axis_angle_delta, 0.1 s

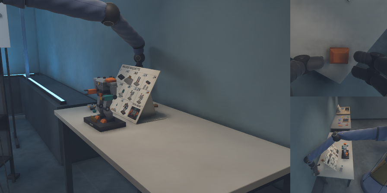R 751 -806 36, 1 3 -100, 32 95 3, 49, tips 0 -37 160, 15 35 162, -15 35 161. Base. Camera -1107 -1105 437, 97 13 -21, 13 -99 0

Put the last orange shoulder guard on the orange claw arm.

position: 0.1 0.0 -0.5; rotation: 0.18 0.11 0.98 0.3; gripper: 4.9; thumb: 0.0 0.0 0.0; index: 0.0 0.0 0.0; middle: 0.0 -0.1 0.0
base: 0.0 0.0 0.0
